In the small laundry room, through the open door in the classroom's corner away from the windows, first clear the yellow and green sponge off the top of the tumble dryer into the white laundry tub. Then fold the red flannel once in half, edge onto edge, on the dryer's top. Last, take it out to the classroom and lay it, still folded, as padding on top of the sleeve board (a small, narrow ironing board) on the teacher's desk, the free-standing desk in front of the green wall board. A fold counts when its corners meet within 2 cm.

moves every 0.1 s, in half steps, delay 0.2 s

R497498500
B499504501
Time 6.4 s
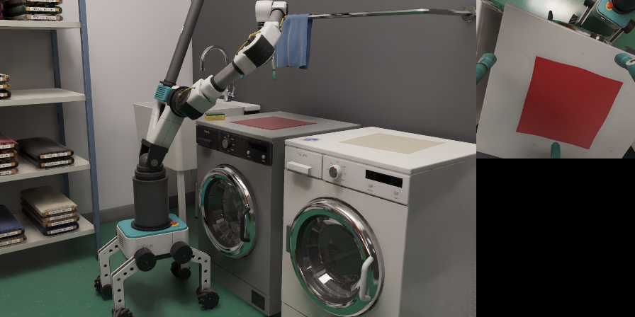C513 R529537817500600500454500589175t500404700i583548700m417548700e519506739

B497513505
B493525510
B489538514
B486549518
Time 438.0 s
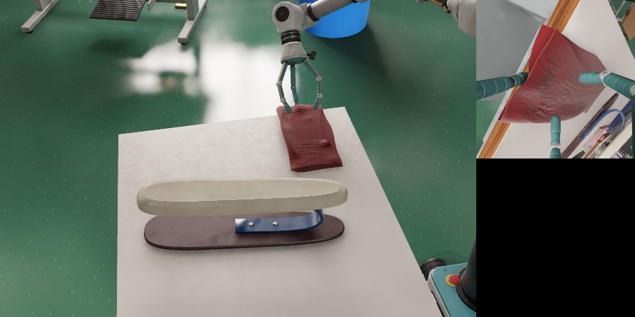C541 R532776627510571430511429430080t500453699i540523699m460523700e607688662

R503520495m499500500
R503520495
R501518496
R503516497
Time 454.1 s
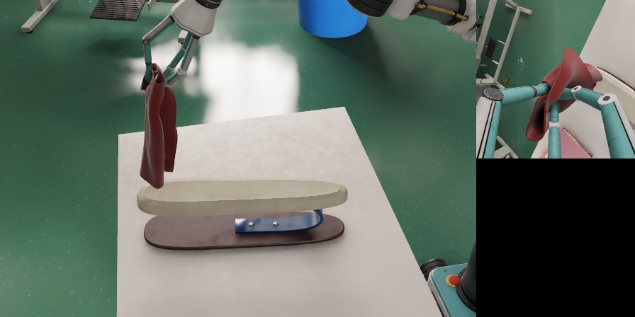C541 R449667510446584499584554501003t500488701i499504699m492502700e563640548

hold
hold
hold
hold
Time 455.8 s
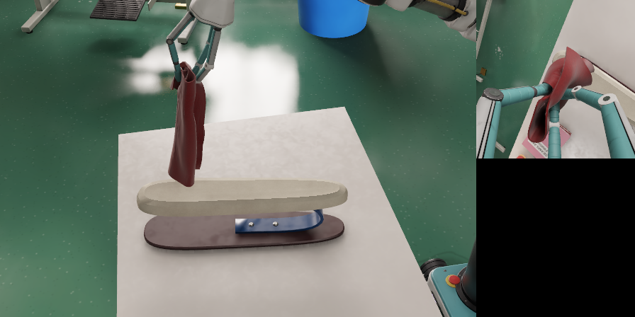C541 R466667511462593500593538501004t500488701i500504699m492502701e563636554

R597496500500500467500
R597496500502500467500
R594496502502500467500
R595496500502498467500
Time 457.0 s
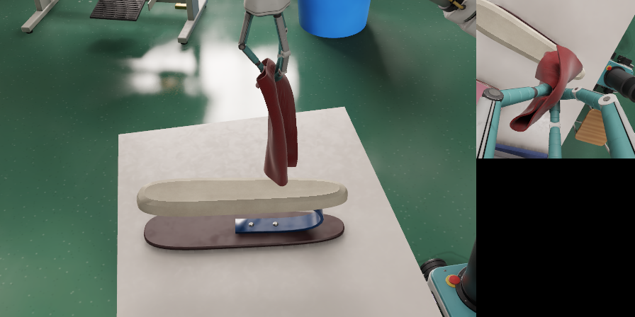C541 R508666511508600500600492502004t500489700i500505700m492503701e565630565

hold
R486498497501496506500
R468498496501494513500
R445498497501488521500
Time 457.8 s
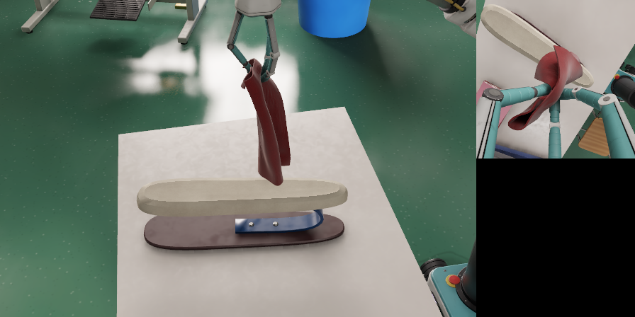C541 R499666511499600500600501507004t500489700i500505700m492503701e565630561

R416502499500482533500
R416502499501484531500
R420504499501486531500
R429506497501488529500
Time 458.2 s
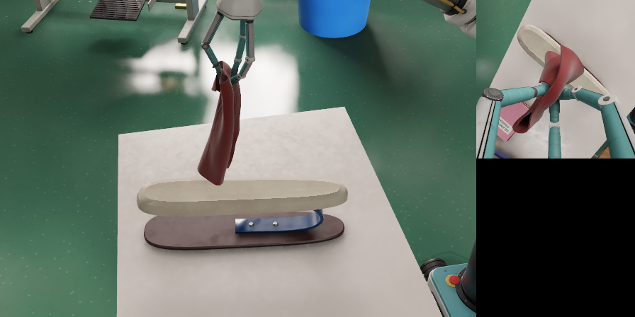C541 R483667511481598501597519517004t500489700i499505699m492503701e565631558

R437506497502490525500
R443508497503492523500
R447510498501494521500
R453512497502496519500
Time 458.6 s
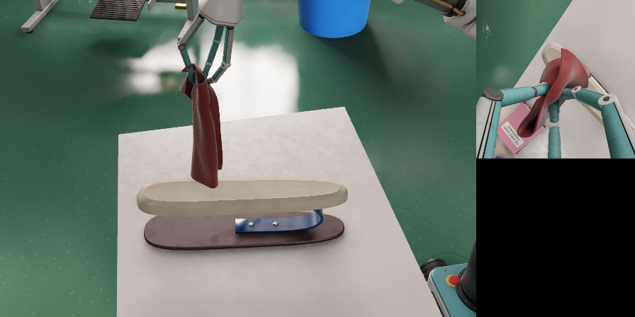C541 R469668511465594499591534525004t500488700i499504699m492502701e564633558

R461510499500496516500
R476506498
hold
hold
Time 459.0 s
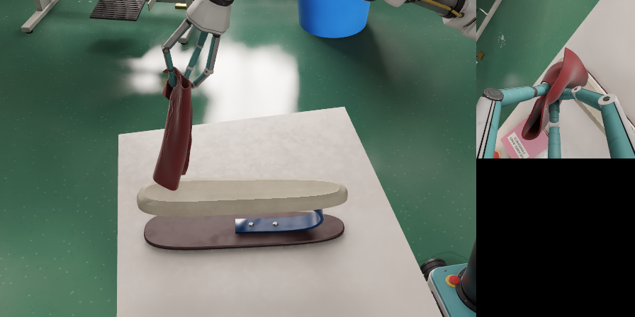C541 R459670511456590499586543528004t500488701i499504699m492502701e563635558

hold
hold
hold
hold
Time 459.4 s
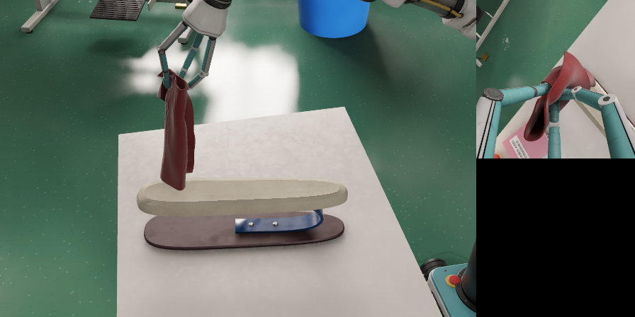C541 R457671511454589499585545528004t500488701i499504699m492502701e562636558

hold
R506498499
hold
hold
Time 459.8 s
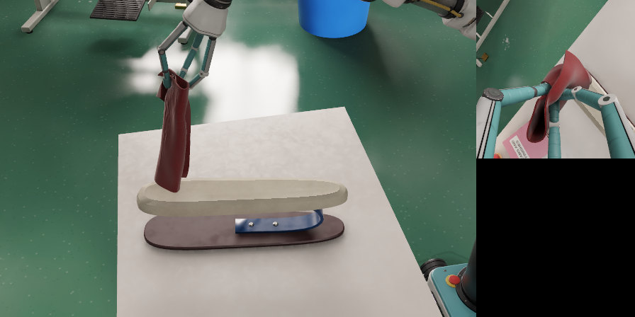C541 R457670511454589499585545528004t500488701i499504699m492502701e562636558

hold
hold
hold
hold
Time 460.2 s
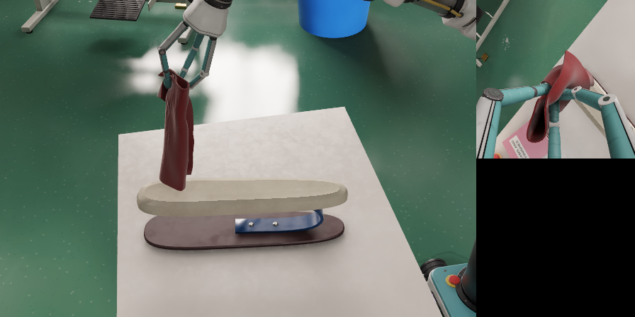C541 R457671511454589499585545528004t500488701i499504699m492502701e562636559

hold
hold
hold
hold
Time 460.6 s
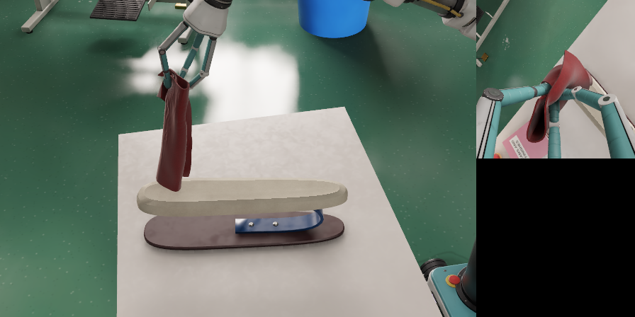C541 R457671511454589499585545528004t500488701i499504699m492502701e562636559

hold
hold
hold
hold
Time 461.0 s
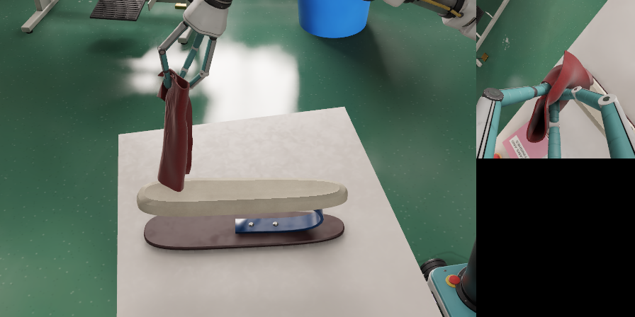C541 R457671511454589499585545528004t500488701i499504699m492502701e562636559

hold
hold
hold
hold
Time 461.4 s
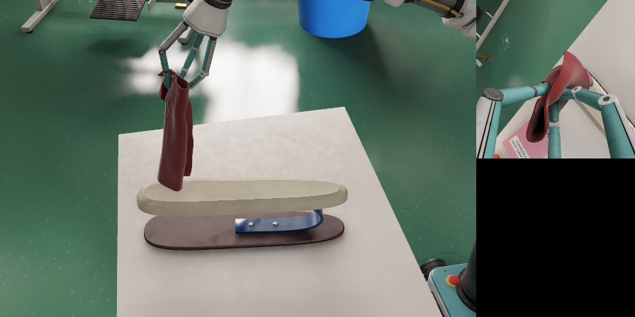C541 R457671511454589499585545528004t500488701i499504699m492502701e562636559

hold
hold
hold
hold
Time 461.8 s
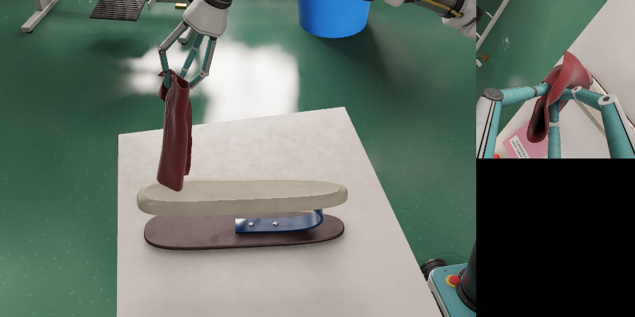C541 R457671511454589499585545528004t500488701i499504699m492502701e562636559

R504500499
R505510503
R508522510
R511532513500500498500
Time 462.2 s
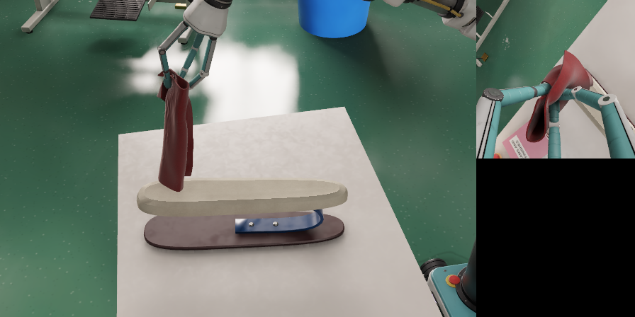C541 R457671511454589499585545528004t500488701i499504699m492502701e562636559

R516536510501500496500
R526538504499500494500
R533538500500502492500
R541534500500502492500
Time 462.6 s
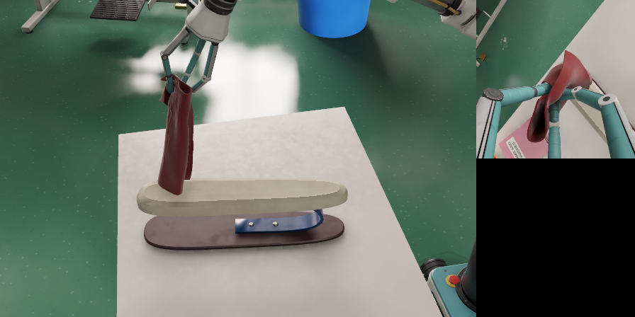C541 R458676513454589499585544528004t500488701i499504699m492502701e561636565

R548532499498504489500
R552530496498502489500
R552530496499504487500
R548528497499502487500
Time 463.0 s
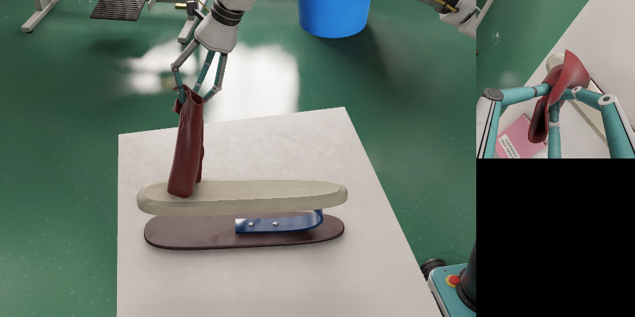C541 R464682513459591499587540527004t500488700i499504699m492502701e561635571

R542524498500502490500
R530516497499502494500
hold
hold
